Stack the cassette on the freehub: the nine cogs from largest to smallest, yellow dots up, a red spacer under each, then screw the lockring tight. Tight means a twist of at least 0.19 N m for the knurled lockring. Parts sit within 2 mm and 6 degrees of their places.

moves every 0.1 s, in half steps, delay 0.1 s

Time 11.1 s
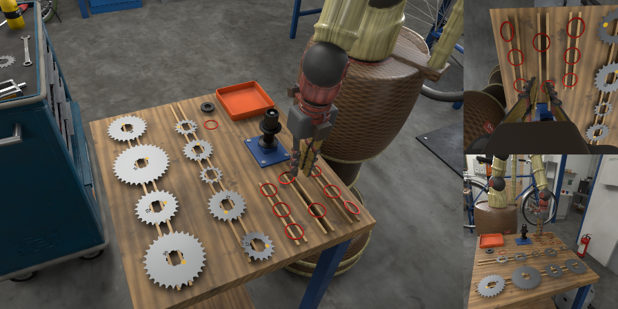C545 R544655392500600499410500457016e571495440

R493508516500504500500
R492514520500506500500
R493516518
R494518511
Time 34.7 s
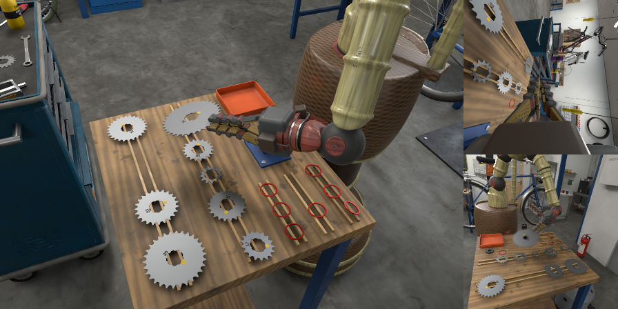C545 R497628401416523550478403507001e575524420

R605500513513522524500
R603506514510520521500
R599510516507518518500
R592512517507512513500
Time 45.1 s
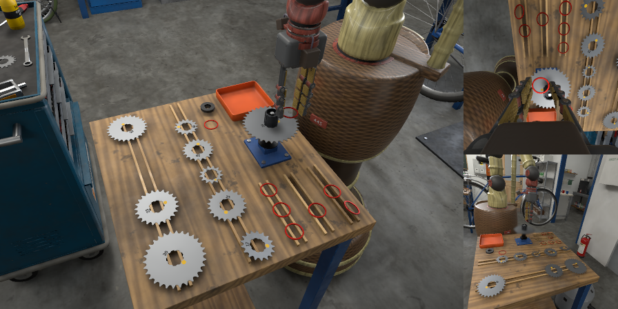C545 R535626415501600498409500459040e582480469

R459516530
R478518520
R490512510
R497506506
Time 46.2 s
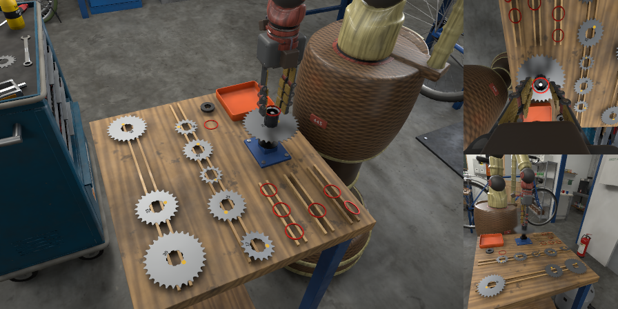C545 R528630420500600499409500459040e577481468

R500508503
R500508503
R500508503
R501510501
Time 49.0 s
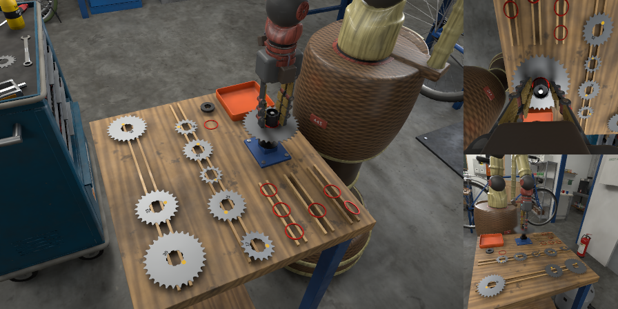C545 R528639420500600499409500459040e572485463

hold
hold
hold
R500494503500500500540
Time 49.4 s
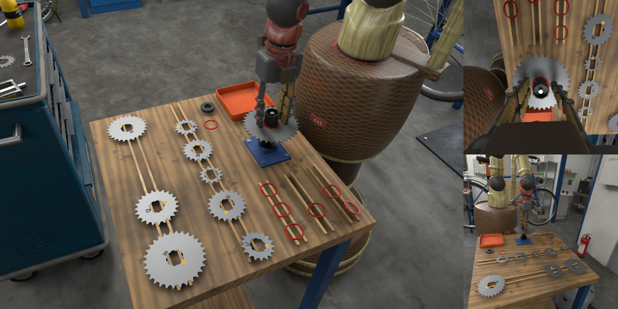C545 R528640420500600499409500459050e572485463

R501482501500500500540
R500466500500500500540
R497442497499500501540
R490428487499500499540
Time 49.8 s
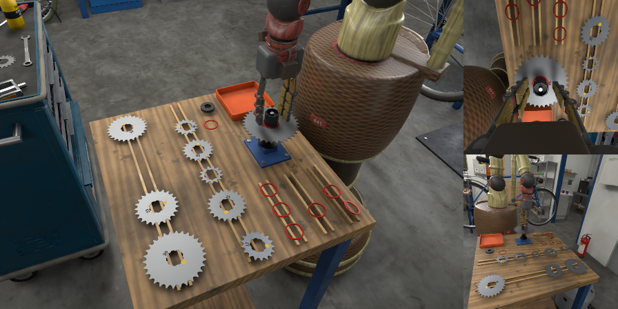C545 R528635419500600499409500459059e573484465

R471438458499500499540
R451462427500500500540
R437490407500500500540
R435504403500500500540
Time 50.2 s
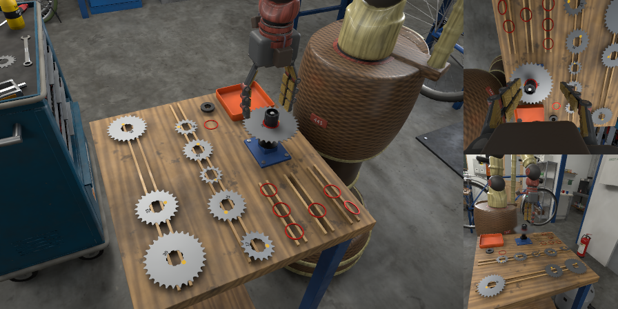C545 R521625409500600499409500459094e575482465

R440514407500500500534
R441516412
R441520414
R438522412
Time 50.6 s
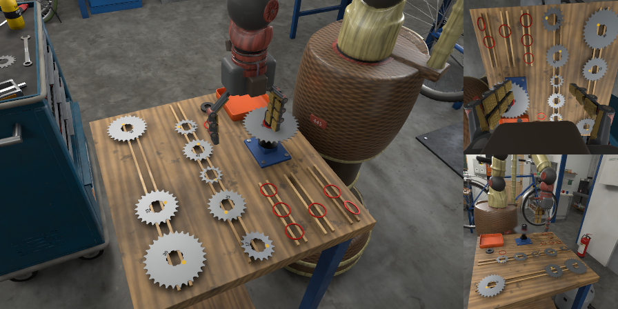C545 R508628389501600500409501459128e563490451

R441528412
R442532410
R444534412
R444538414
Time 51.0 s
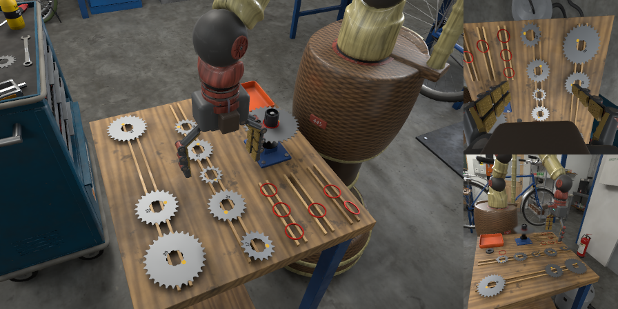C545 R496635371501600500409501459132e553502437

R445540416
R447544417
R447546417
R450550423
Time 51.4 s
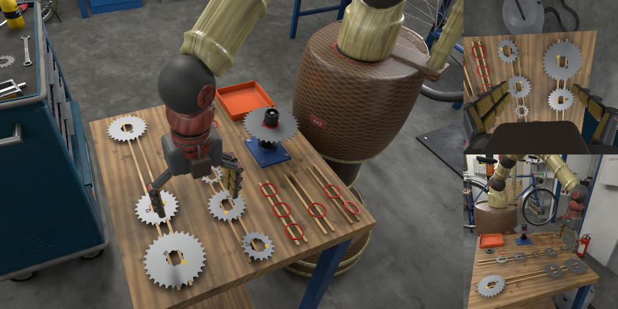C545 R485644353501600500409501459132e544518424

R457552435
R467550448
R476546465
R484540479
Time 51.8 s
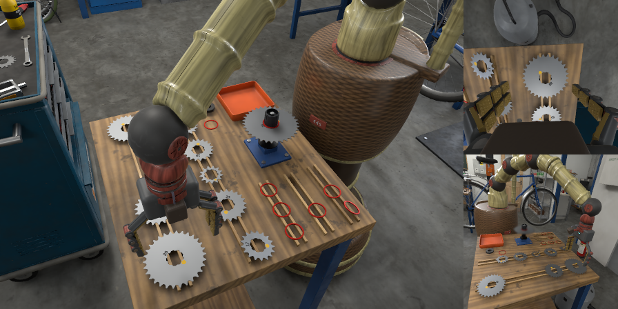C545 R477654340501600500409501459132e537536414

R491530492
R499518499
R501506501
hold
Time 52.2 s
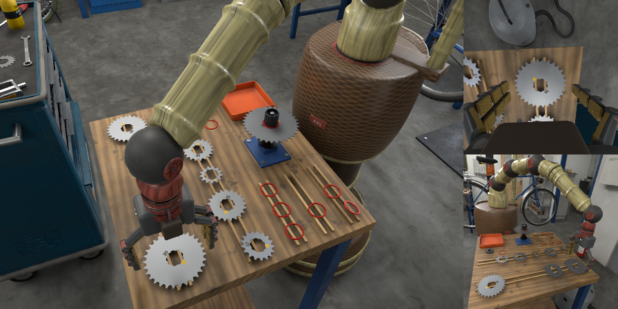C545 R475661338501600500409500459132e535544411

hold
hold
R500508506
R500518508
R501522507
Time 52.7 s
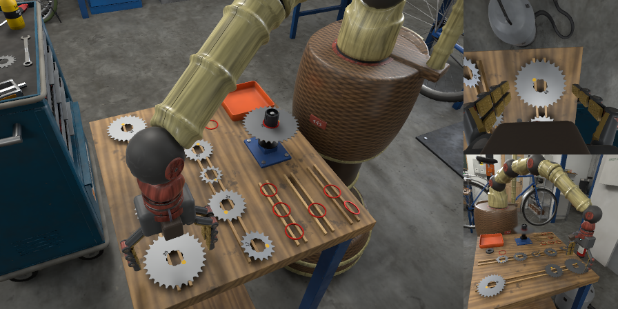C545 R475661337500600499409500459132e535544411

R501518504500502500485
R500512503
R500506503
hold
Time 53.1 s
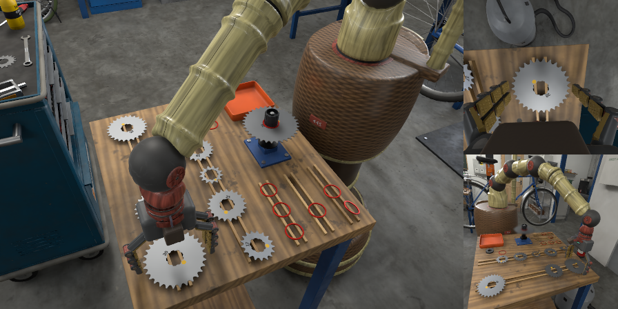C545 R475666338501600500409500460132e534547411

hold
hold
hold
hold
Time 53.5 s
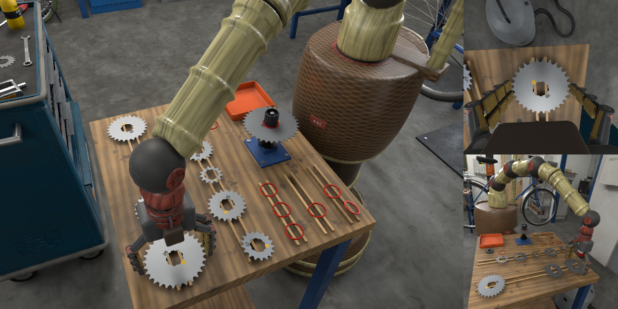C545 R475666338500600500409500459124e534547411

R500496503499500501493
R500496503499500501504
hold
hold
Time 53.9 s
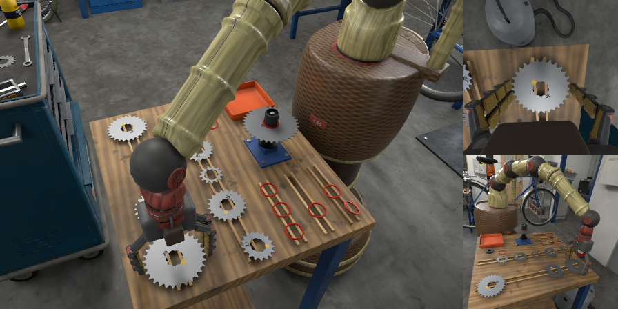C545 R475666338500600499409500460123e534547411

R501484504
R503468506499498499500
R510442518499494499500
R520424537501490499500
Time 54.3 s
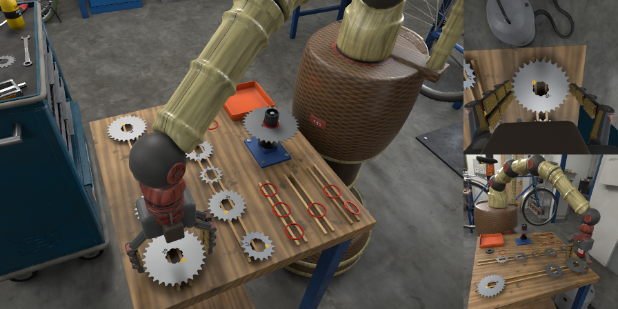C545 R475663338500600499409500459123e535545411

R533418558500486500500
R546424576501480499500
R555438587501476499500
R556444588501472499500
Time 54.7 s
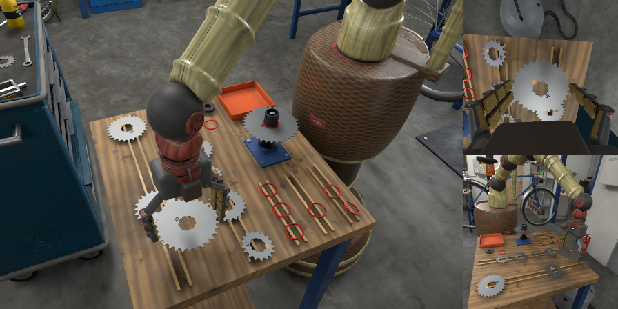C545 R483648350500600498415499448123e540526419

R558454593501470499500
R558458596503468497500
R560462598503468497500
R559464597503468500500
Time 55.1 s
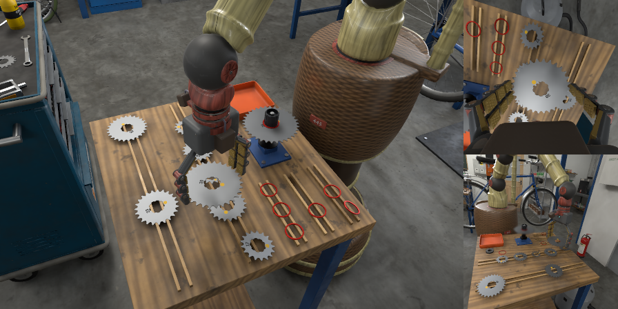C545 R495640369500600498428499431123e549508432

R562468597503466500500
R563470598503466497500
R563474598503468497500
R562478600501468499500
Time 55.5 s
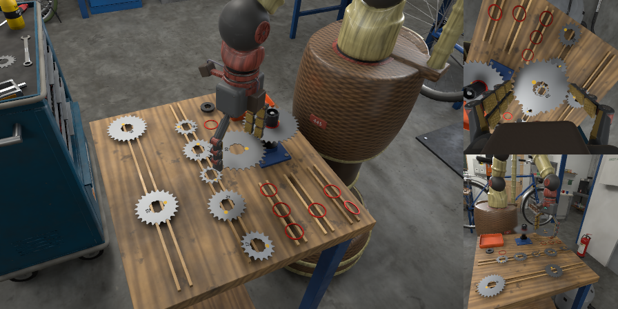C545 R507634388500600498446499416123e559495445

R562482600501470499500
R560484598501474499500
R556490591504478499500
R550498580504482499500
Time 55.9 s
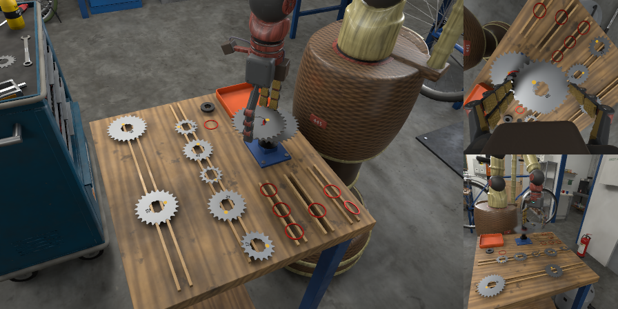C545 R520631407500600498464498407123e570486459

R539506563501486499500
R529510548501490499500
R517514531
R509512517
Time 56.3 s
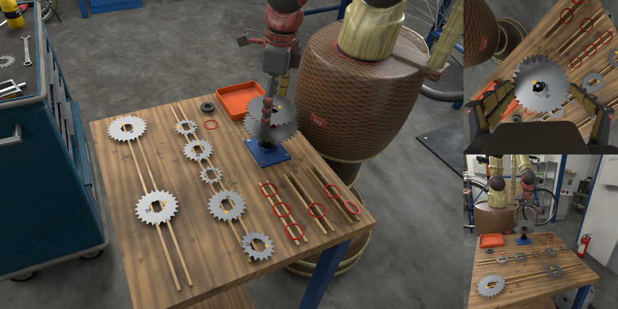C545 R527633419501600499472500404123e575483466

R501506507500498500500
hold
hold
hold
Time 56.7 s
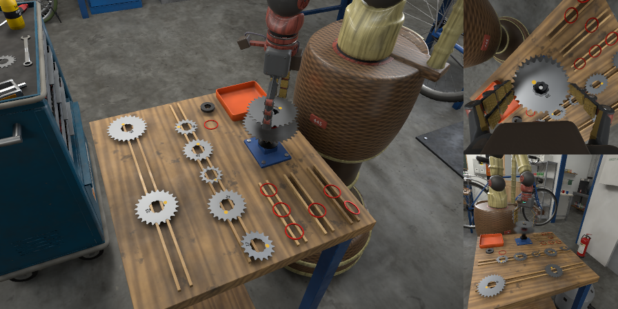C545 R528634420501600500473500404123e575484466

hold
R500498503500502500500
R500502503
R500506503
R500508503
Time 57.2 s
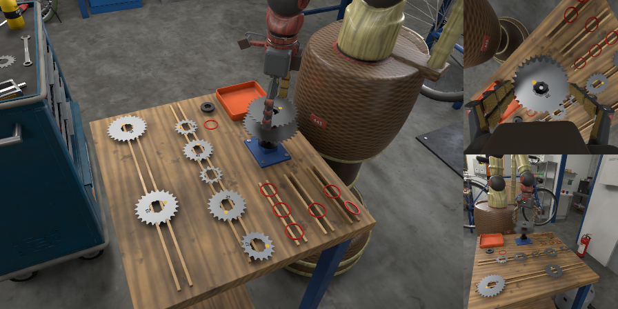C545 R528635420501600500472500404123e575484466

R500506503
R500506503
R500508503
R500508503
